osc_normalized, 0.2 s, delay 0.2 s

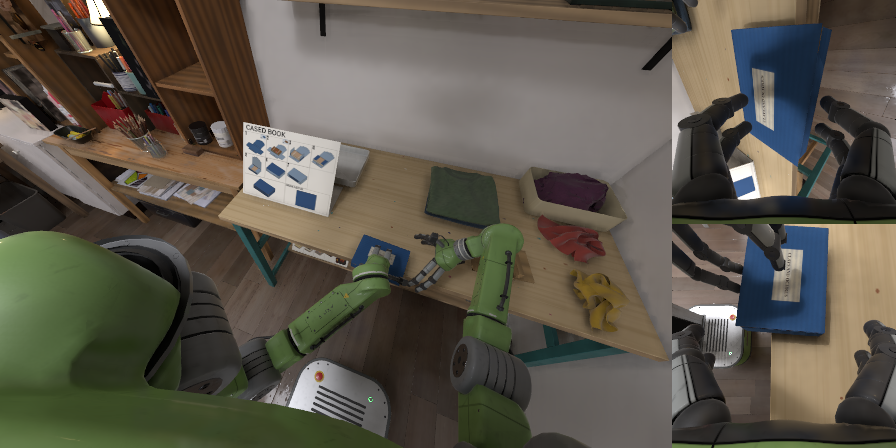R 524 -101 70, -2 59 -80, 100 2 -1, 126, tips 18 -91 136, 18 91 136, -18 91 135, -18 -91 136. L 477 13 53, 61 -4 -79, -79 4 -61, 80, tips 18 48 146, 18 -48 147, -18 -48 147, -18 48 146. Base. Camera 103 25 736, 57 21 -79, 34 -94 0

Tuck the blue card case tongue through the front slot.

[-0.049, -0.143, 0.175, 0.020, -0.114, -0.044, -0.99, 0.000, 0.000, 0.000, 0.000, 0.000, 0.000, 0.000, 0.000, 0.000, 0.000, 0.000, 0.000, 0.063, 0.009, -0.004, 0.000, 0.001, -0.028, -0.26, 0.000, 0.000, 0.000, 0.000, 0.000, 0.000, 0.000, 0.000, 0.000, 0.000, 0.000, 0.000, 0.000, 0.000, 0.000]
